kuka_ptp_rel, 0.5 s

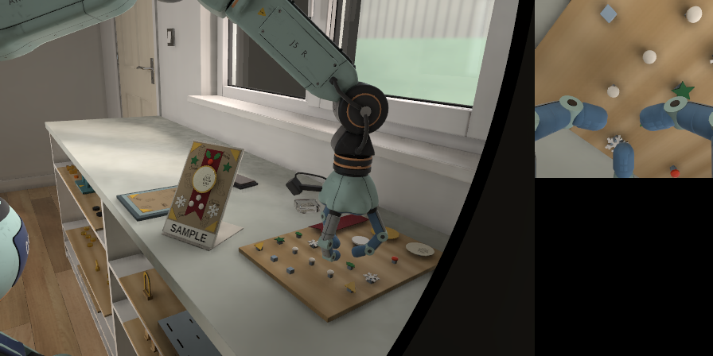R joints 32 53 69 6 51 -52, 507 -338 51, 0 0 -100, 96 27 0, 30, tips 0 -23 132, 20 11 132, -20 12 132. Torso joints 258. Base. Camera 60 -740 373, 55 78 -31, 83 -56 4

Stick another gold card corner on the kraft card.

PTP_REL {A1 3.79, A2 1.78, A3 -2.88, A4 0.61, A5 1.47, A6 -4.82}
